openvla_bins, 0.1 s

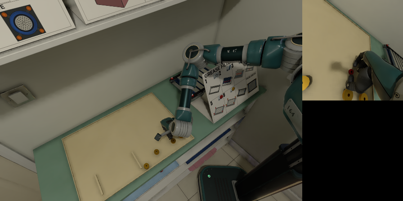R 85 179 878, 7 65 76, -40 -68 62, 16, tips 17 25 107, 17 68 108, 6 43 74, -10 40 66, -21 39 59. Base. Camera 1649, -7 -65 -76

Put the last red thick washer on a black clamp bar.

128 129 129 128 128 128 40 128 128 128 128 128 128 128 128 128 128 128 128 128 128 128 128 128 128
